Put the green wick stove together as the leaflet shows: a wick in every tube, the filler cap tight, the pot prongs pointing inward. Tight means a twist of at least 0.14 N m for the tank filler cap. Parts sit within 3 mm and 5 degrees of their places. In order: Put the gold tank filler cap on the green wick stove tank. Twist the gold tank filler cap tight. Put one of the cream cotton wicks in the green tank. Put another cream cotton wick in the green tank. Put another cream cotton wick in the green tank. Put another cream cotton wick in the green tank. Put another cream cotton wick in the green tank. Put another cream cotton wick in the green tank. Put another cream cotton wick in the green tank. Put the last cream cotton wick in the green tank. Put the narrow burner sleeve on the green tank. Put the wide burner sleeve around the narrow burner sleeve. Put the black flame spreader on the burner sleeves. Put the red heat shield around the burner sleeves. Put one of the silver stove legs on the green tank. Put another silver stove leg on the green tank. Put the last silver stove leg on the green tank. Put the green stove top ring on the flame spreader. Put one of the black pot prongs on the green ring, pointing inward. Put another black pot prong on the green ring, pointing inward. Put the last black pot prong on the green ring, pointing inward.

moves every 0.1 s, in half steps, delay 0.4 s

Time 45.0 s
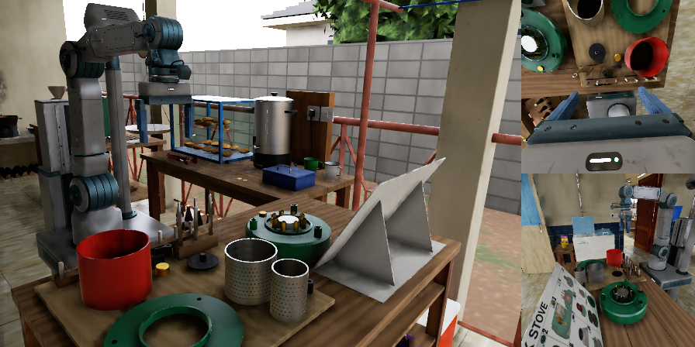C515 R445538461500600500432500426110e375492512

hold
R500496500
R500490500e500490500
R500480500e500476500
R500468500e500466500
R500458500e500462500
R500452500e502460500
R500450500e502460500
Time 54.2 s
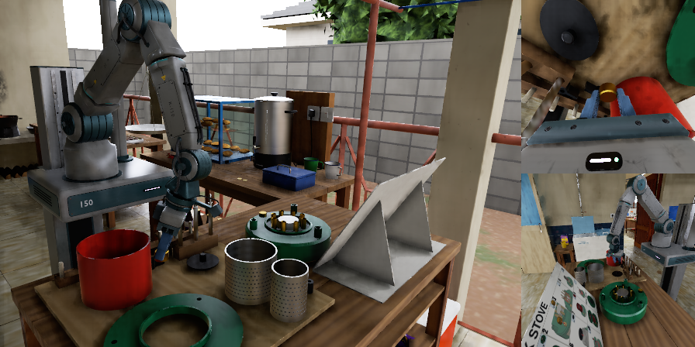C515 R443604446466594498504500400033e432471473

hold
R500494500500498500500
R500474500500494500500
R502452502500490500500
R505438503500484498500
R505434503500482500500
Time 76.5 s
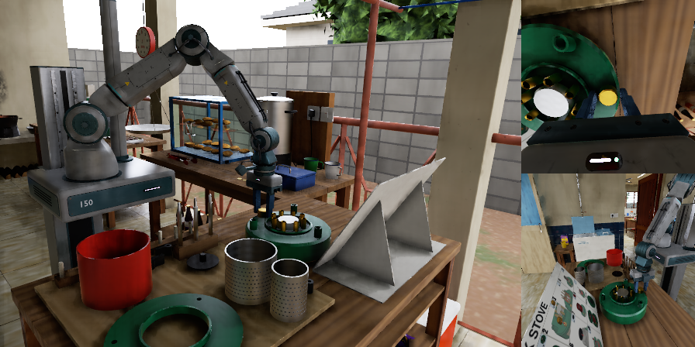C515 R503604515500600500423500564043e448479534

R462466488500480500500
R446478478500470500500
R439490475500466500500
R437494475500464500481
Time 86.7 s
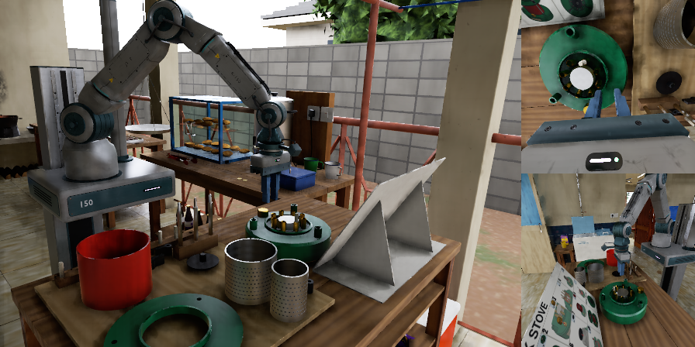C515 R505582487501600500432501427024e440468501

R396478496
R396490496
R396504496
R404530495
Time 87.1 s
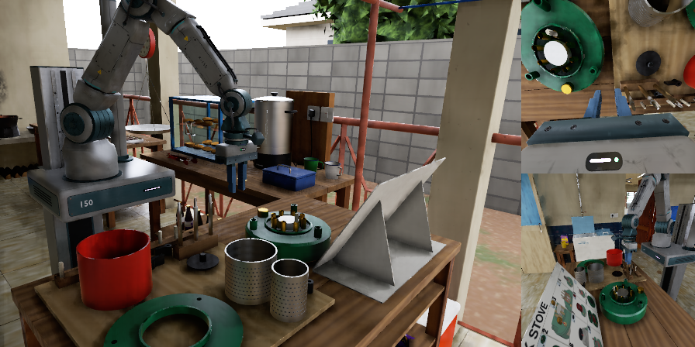C515 R482575487501600500432501426024e424454502

R415554497
R431576499500500502500
R445588500
R457584499
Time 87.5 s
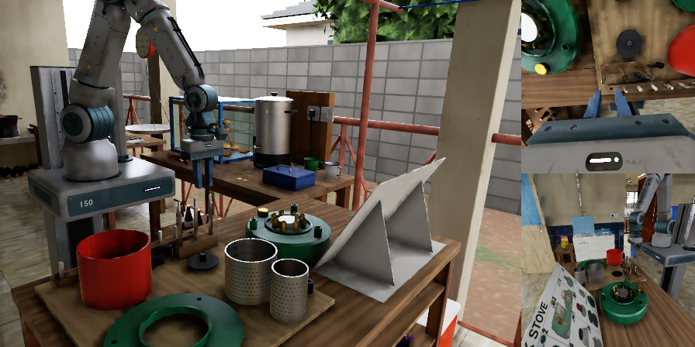C515 R459575487501600500432501426024e408447503

R467568499
R480542499
R492522499
R500508500
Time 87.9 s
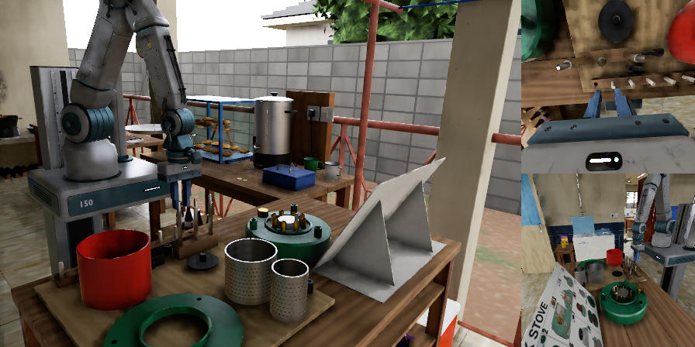C515 R445592486501600500432501427024e414449499

hold
hold
hold
hold
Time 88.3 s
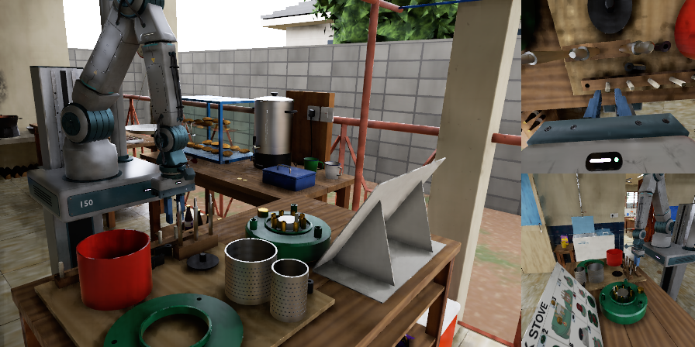C515 R441600486501600500432501427024e423455494

R500512500
R500526500
R500540498
R500542498
R500526500
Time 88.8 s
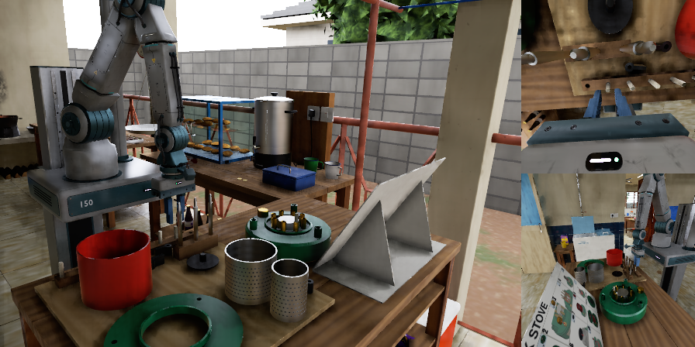C515 R442600486501600500432501427024e423455494

hold
hold
R498500500500500500485
hold
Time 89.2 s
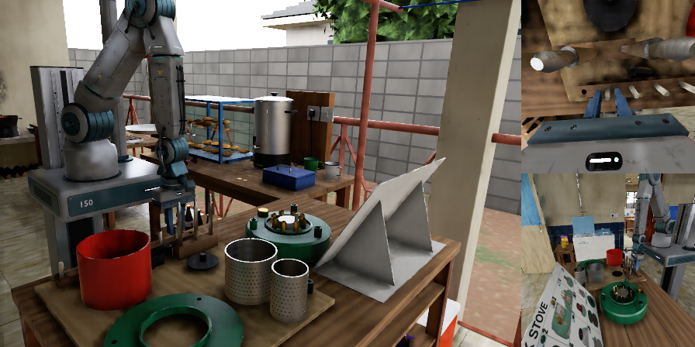C515 R442608486500600500432500427024e430461490

hold
R500500500500500500497
hold
hold
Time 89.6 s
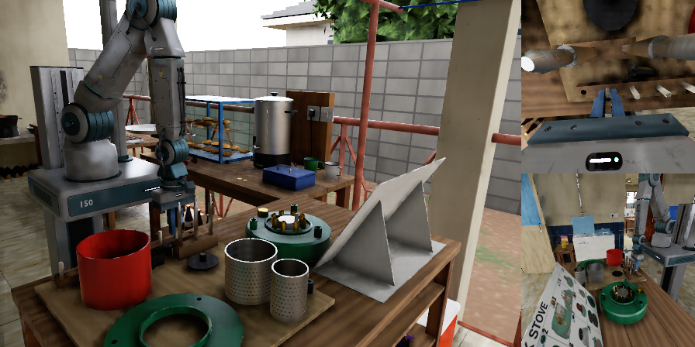C515 R441608486501600500432500427009e431462490

R500496500
R500478500
R500456500
R498448500
R500454500
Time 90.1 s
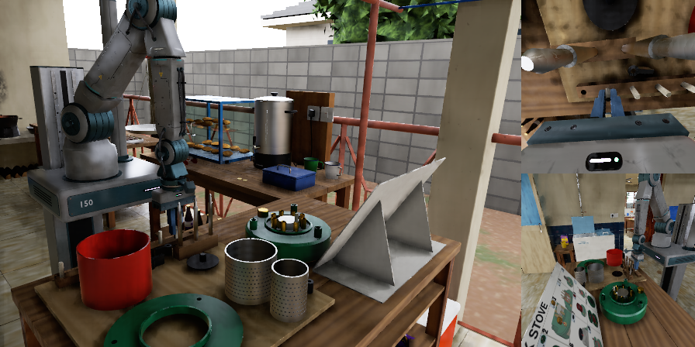C515 R441608486500600500432500427009e431462490

R502472500
hold
hold
hold
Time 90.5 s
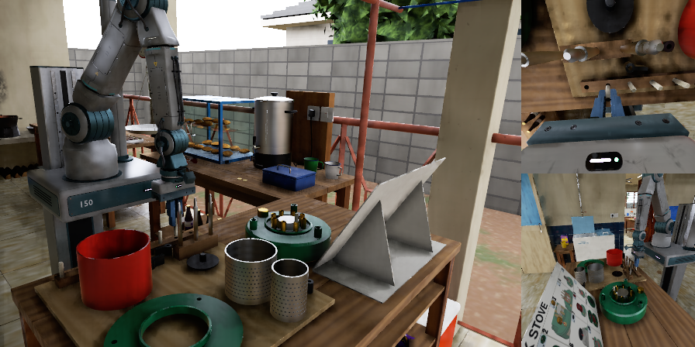C515 R441601486501600500432501427009e424456493

R508480501
R520456501
R533434503
R541422504
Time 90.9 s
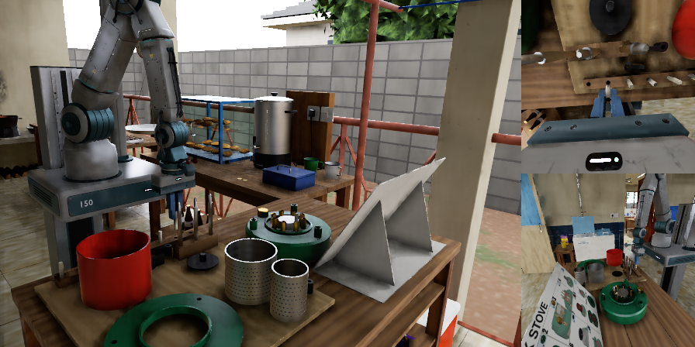C515 R442597486501600500432500427009e420453495

R547412503
R549408505
R554412506
R563420504
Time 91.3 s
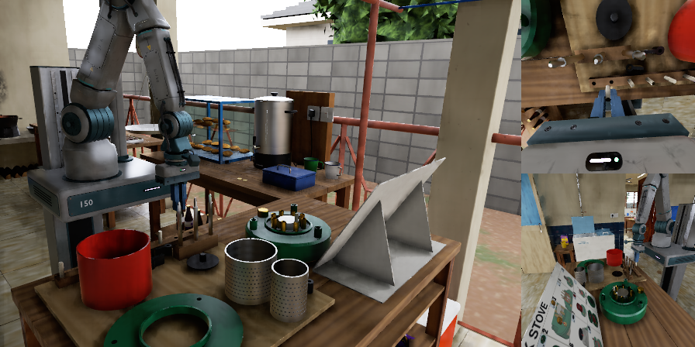C515 R446589487501600500432501427009e413449499

R578438506
R591458510
R599486511
R601508511
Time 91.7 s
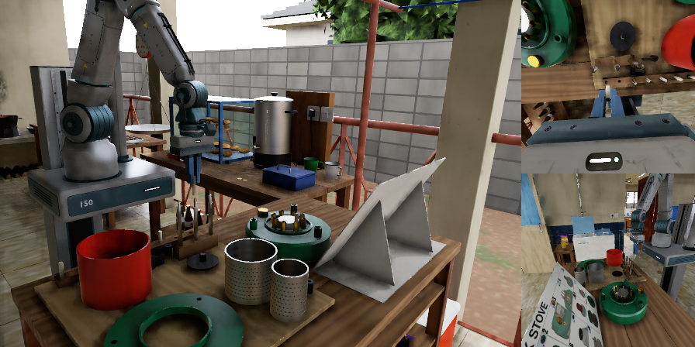C515 R456569487501600500432500427009e401444505

R601526509
R599536509
R597540509
R596540507
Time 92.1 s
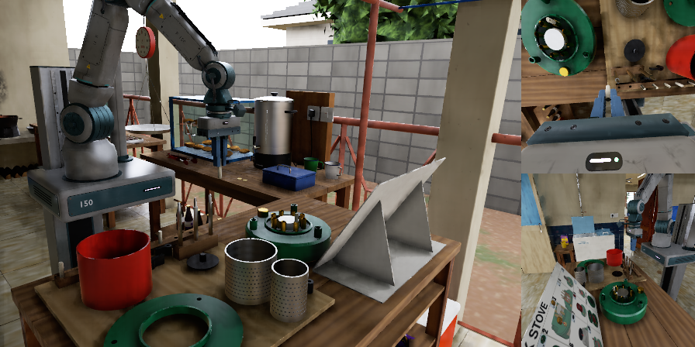C515 R475559489500600500432500427009e408446505

R596540507
R597540509
R597542509
R594542508
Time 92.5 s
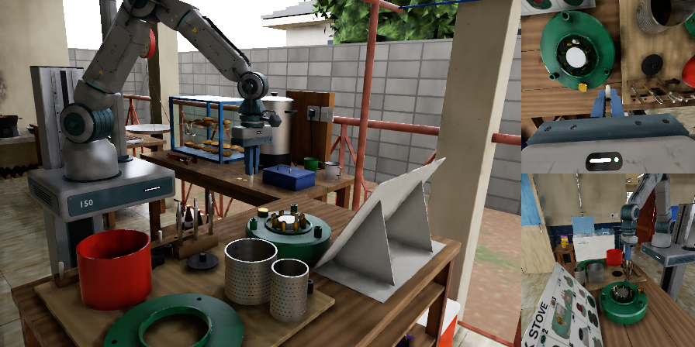C515 R497566491500600500432500427009e427456504

R582544508
R568544506
R539536504
R512526500
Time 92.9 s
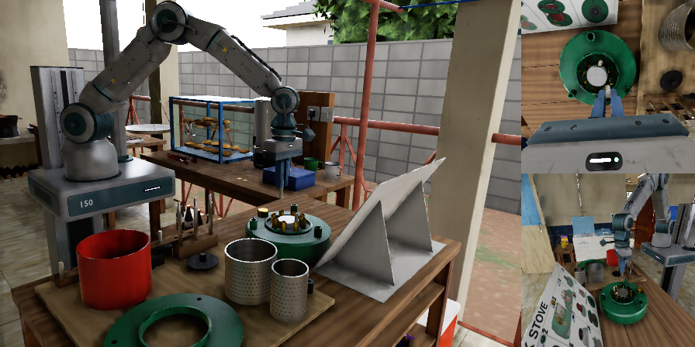C515 R518575493500600500432500427009e444470503

R500512500
hold
hold
hold
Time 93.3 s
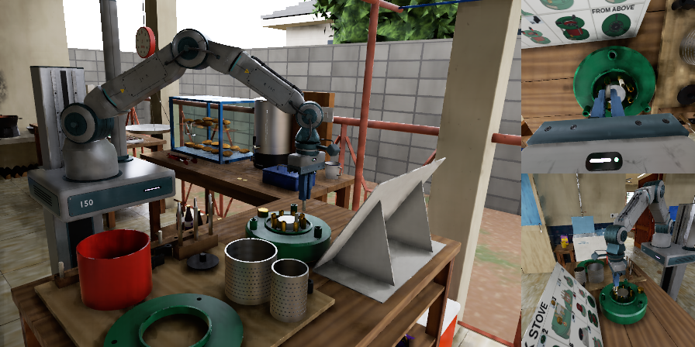C515 R532584494500600500432500427009e454485503

hold
hold
R500512498
R498524498
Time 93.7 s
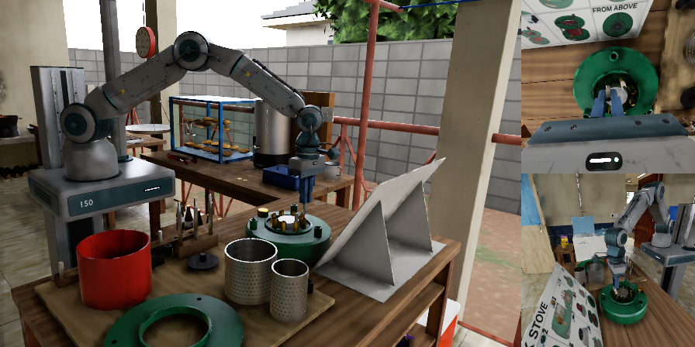C515 R532585494500600500432500427009e455485503

R498528500
R500522500
R500512500
hold
hold
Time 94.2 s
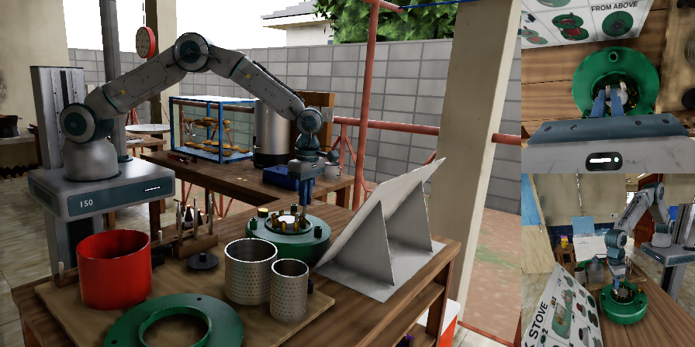C515 R532588494500600500432500427009e455487503

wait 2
R500514500
R500526500
R500530500
R500522500
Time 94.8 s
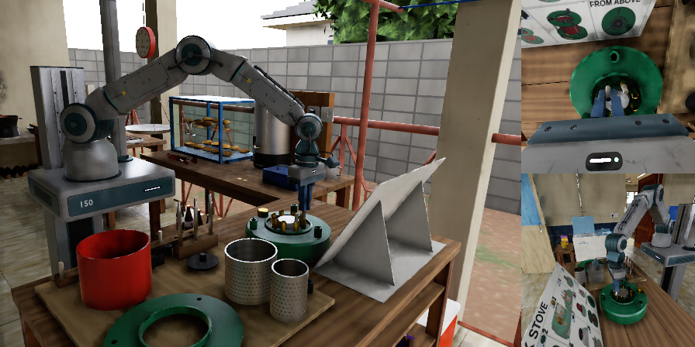C515 R532591494500600500432500427009e456488503

R500512500
R500504500500500500512
hold
hold
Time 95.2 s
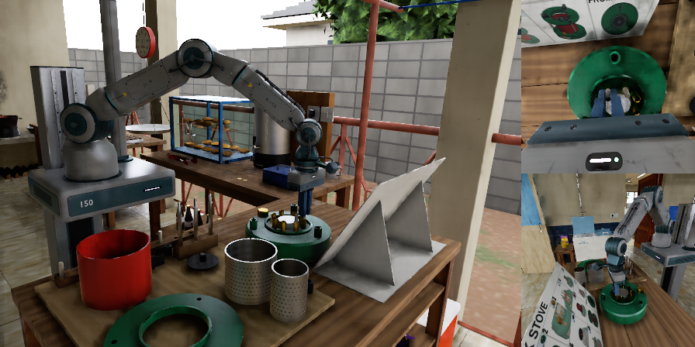C515 R532595494500600500432500427009e458490503

hold
hold
hold
R500474500
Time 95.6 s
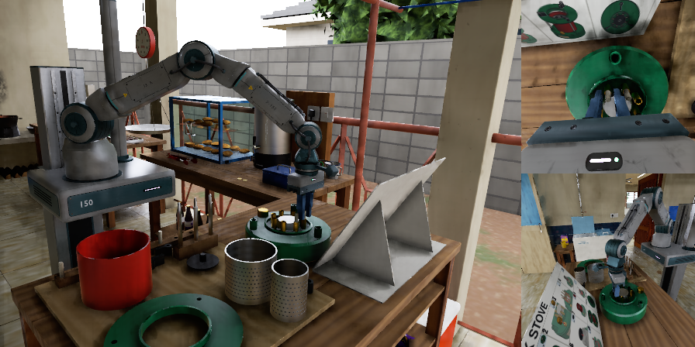C515 R532597494500600500432500427021e458491503

R494450499
R460444492
R423452486
R402460481
R396468480500500500503
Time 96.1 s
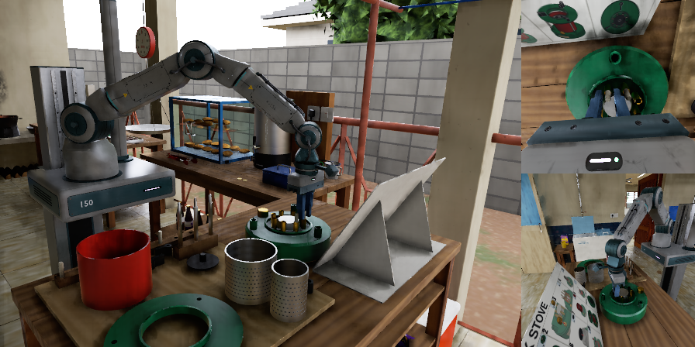C515 R532595494500600500432500427021e458490503

R394474480
R392474482
R392474480
R391474478
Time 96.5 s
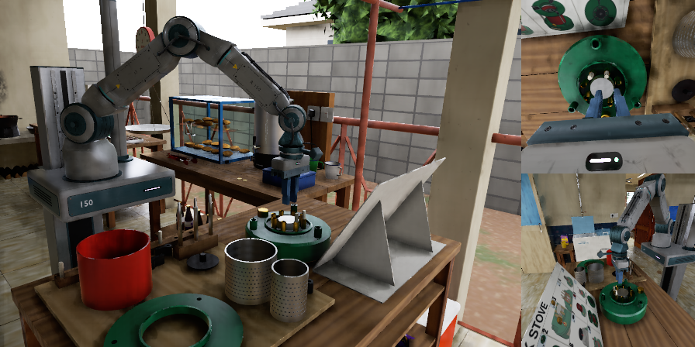C515 R518584491501600500432501427021e447475502

R393476478
R394478480
R394478480
R394480480
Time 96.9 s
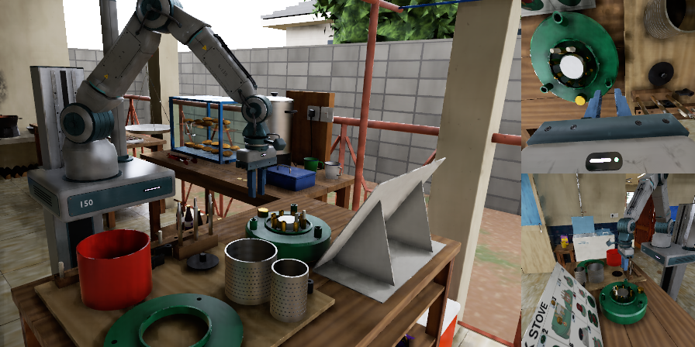C515 R495579488501600500432501427024e432460501

R391490478
R394504480
R402530481
R412556483
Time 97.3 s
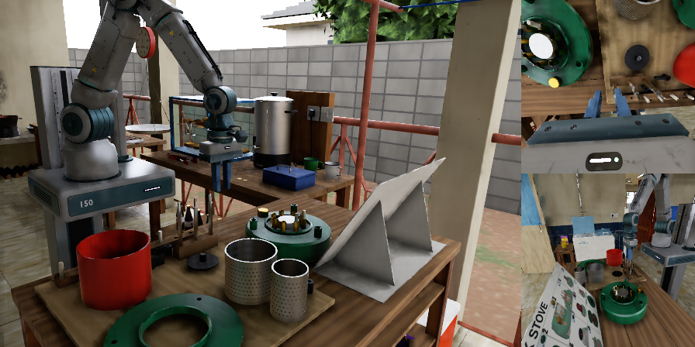C515 R472574483501600500432501427024e415450500

R427578485
R441590487
R458584490
R477554493500500502500
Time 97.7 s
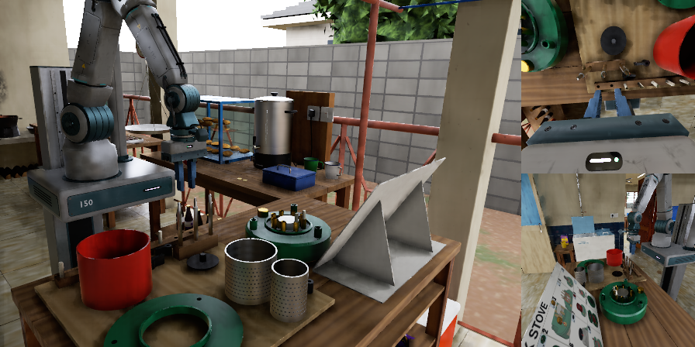C515 R449575479501600500432501427024e402445500

R491520497
hold
R500500500
R500500500
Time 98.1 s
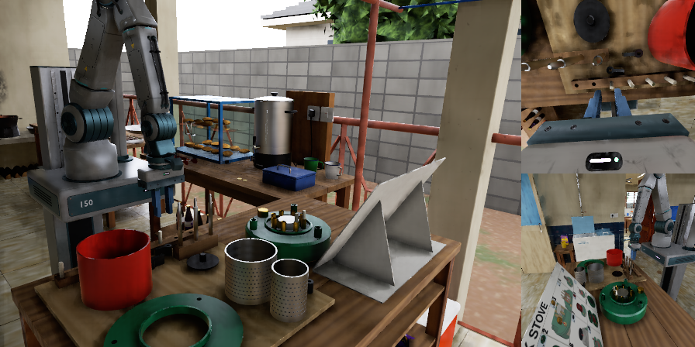C515 R436593477501600500432501427024e412450490

hold
hold
hold
hold
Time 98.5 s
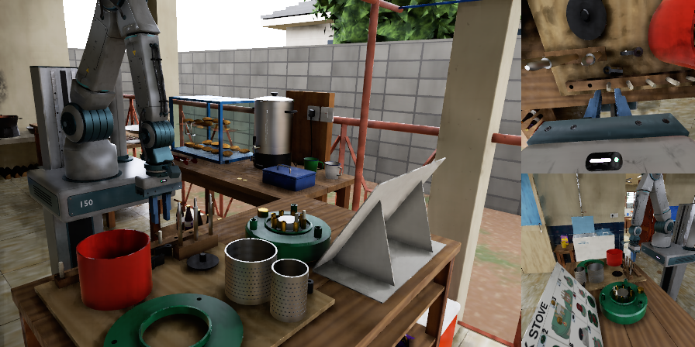C515 R435596476500600500432500427024e415452488

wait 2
R498528502
R496536503
R498522500
hold
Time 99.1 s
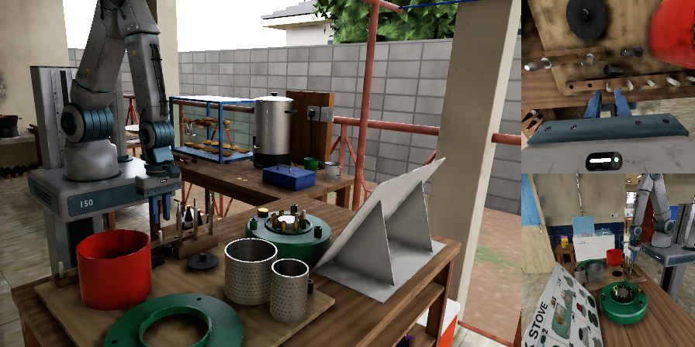C515 R434596476500600500432500427024e415452489

hold
hold
hold
hold
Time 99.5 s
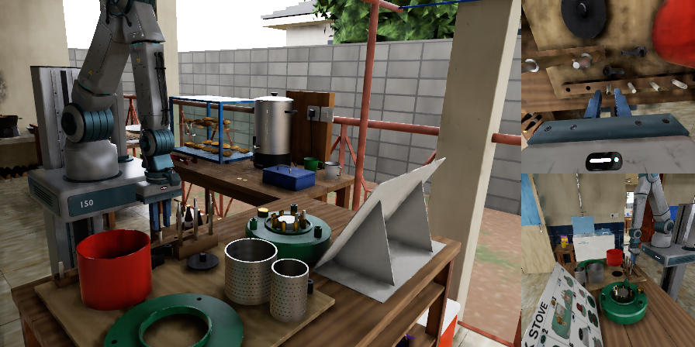C515 R434601477500600500432500427024e419456486

hold
R498512502
R496526503500500502500
R496538503
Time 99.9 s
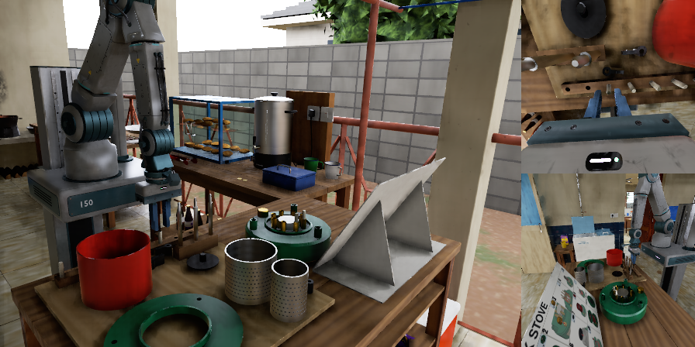C515 R434601477500600500432500427024e419456485

R498540502
R498526502500500498500
hold
R498500500
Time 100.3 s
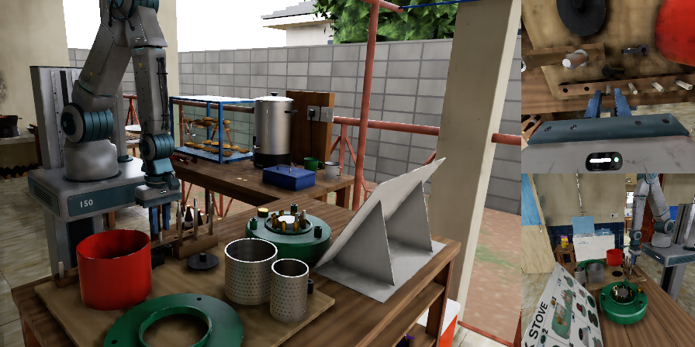C515 R434604477499600501432500427024e422458484

hold
R500500500500500500485
hold
hold
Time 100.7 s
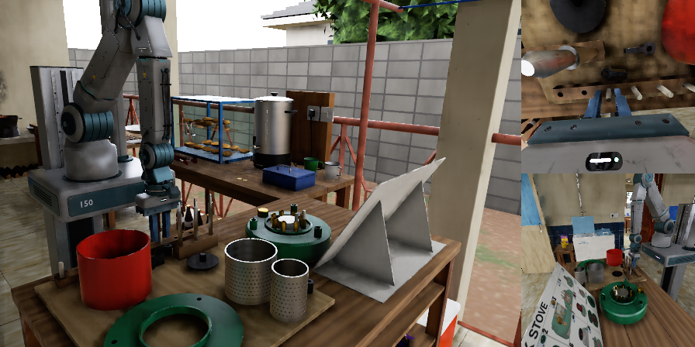C515 R433609478500600500432500427024e427462481

hold
R500488500
R502476500
R502478500
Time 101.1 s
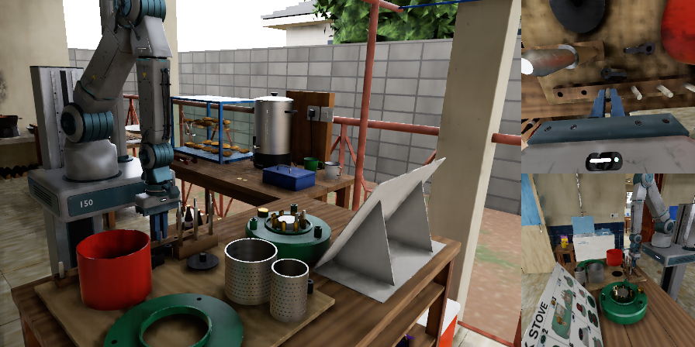C515 R433609477500600500432500427009e427462481

hold
hold
hold
R514478502
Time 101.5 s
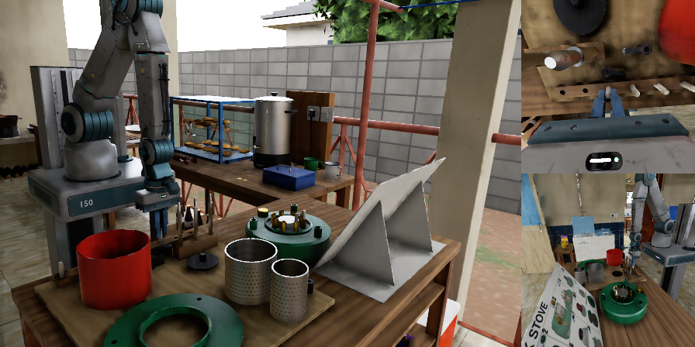C515 R433606477500600500432500427009e425460482

R529454504
R546430507500500500497
R554416506
R566410506
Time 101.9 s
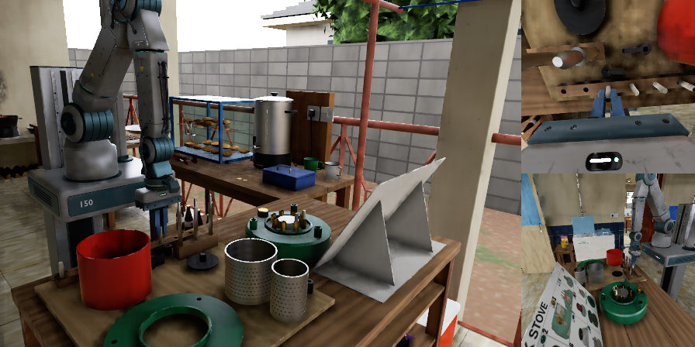C515 R434605477499600500432500427009e424459483

R574416509
R587436511
R599460511
R607490512
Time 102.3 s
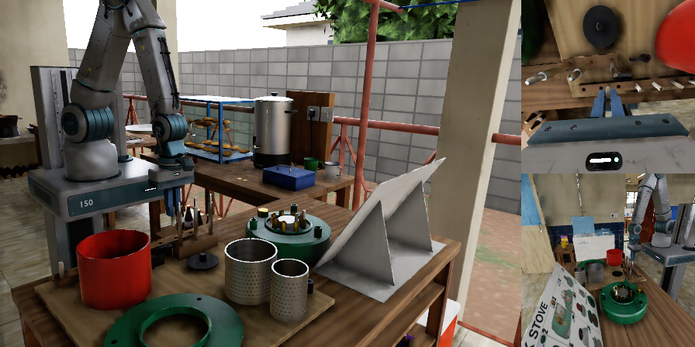C515 R444589478500600500432500427009e415451494

R609514513
R607532514
R605542512
R603546512
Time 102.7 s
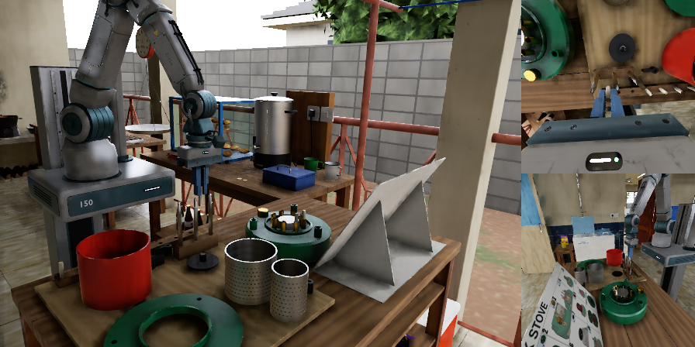C515 R464577480499600500432500427009e412448500

R601546515
R601546515
R601546513
R593544510
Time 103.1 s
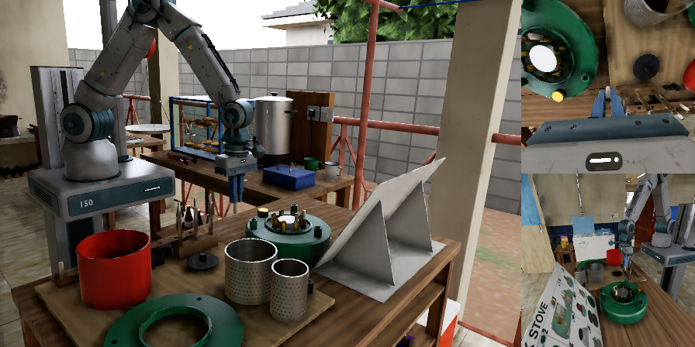C515 R487584483499600500432499427009e429458500

R578540508
R554532508
R529530506
R525520506
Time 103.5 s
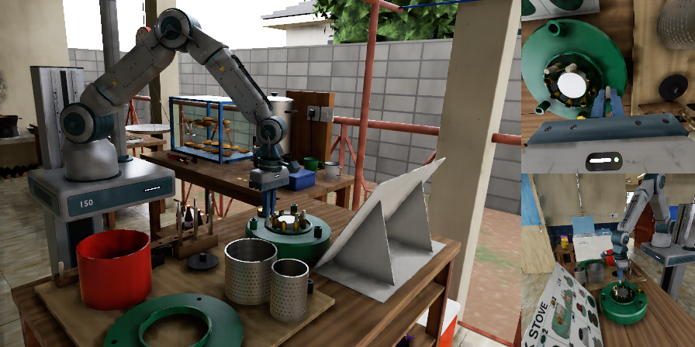C515 R509594486499600500432499427009e445473500

R526520508501498494500
hold
hold
hold
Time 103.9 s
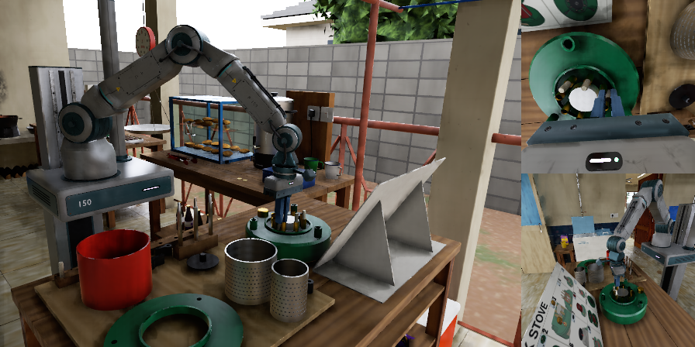C515 R515597486497600500432498427009e453483500

hold
hold
hold
hold
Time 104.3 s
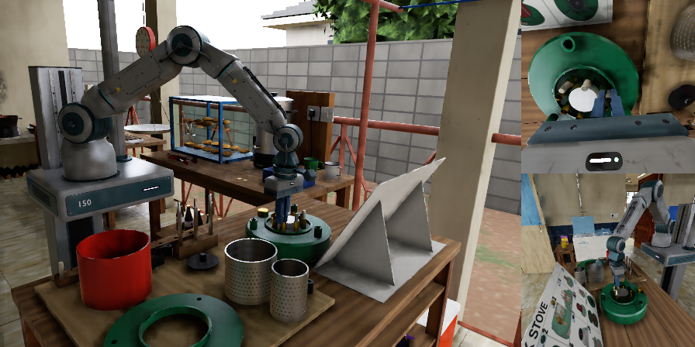C515 R516597486496600500432497426009e453483500

hold
R527516518503500491500
R528512524502500490500
R524504523502502490500
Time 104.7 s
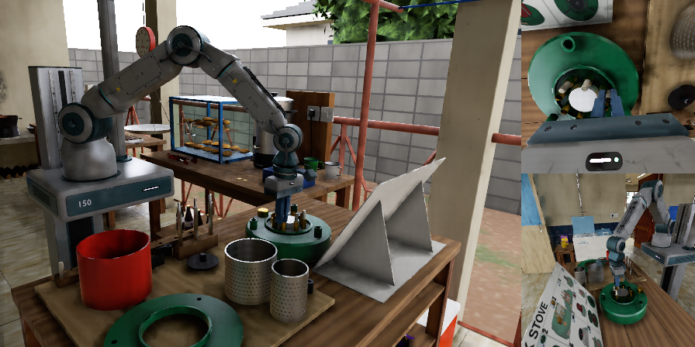C515 R516597486496600500432497426009e453483500

R513496516
R508494513505500491500
hold
hold
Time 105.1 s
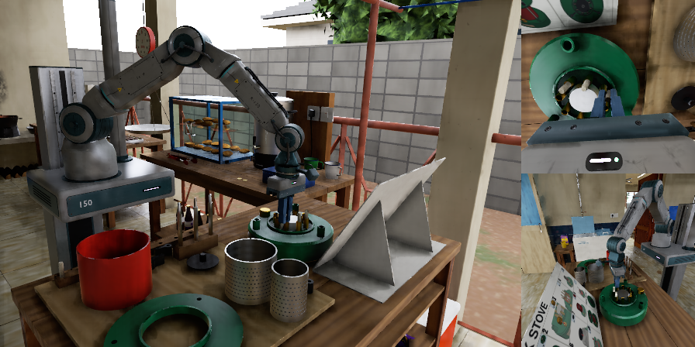C515 R518597487498600499432498426009e453483501

hold
hold
R510508511
R510520511
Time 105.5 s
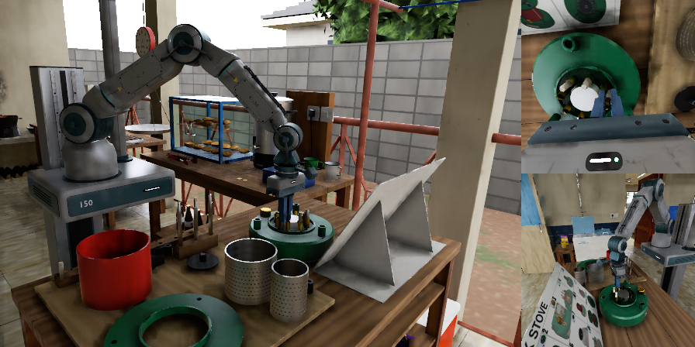C515 R518597488500600500432500427009e452482501

R510530511
R510536511
R510536511
R510536511502500498512
hold
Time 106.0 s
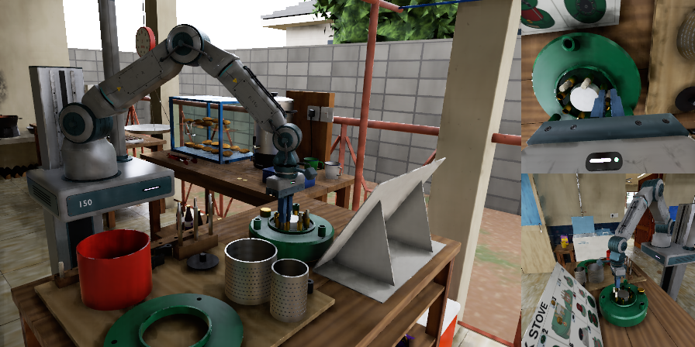C515 R518597488501600500432501427009e453482501

hold
R506506501500500500500
hold
R504506499
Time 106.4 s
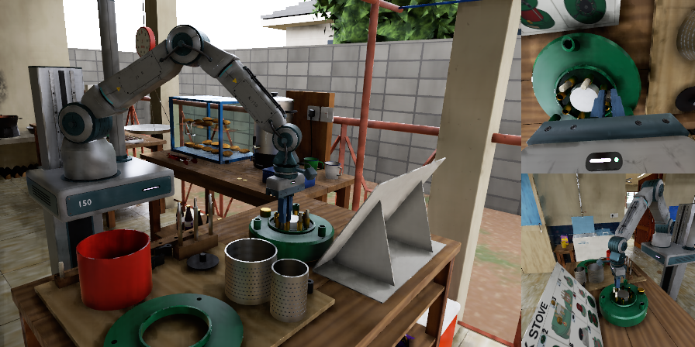C515 R518598488502600500432501427018e453483501

R504506499500500498497
hold
R504506499
hold
